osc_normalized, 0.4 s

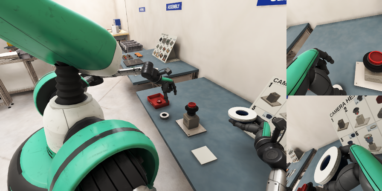R 580 -205 187, 19 97 -18, 98 -20 -8, 68, tips 17 13 125, 25 89 126, 4 103 125, -12 103 122, -28 101 104. L 550 139 163, 10 -26 -96, -96 -27 -2, 51, tips 15 -1 124, 15 -92 126, 7 -43 74, -10 -40 65, -22 -39 59. Base. Camera 18 -399 596, 47 73 -49, 81 -58 -8

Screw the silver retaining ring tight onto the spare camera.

[0.000, 0.000, 0.000, 0.000, 0.000, 0.000, -0.11, 0.000, 0.000, 0.000, 0.000, 0.000, 0.000, 0.000, 0.000, 0.000, 0.000, 0.000, 0.000, 0.000, 0.000, 0.000, -0.060, 0.199, -0.467, 0.305, 0.083, -0.215, -0.08, 0.000, 0.000, 0.000, 0.000, 0.000, 0.000, 0.000, 0.000, 0.000, 0.000, 0.000, 0.008, 0.000, 0.000, 0.000, 0.000, 0.000, 0.000]
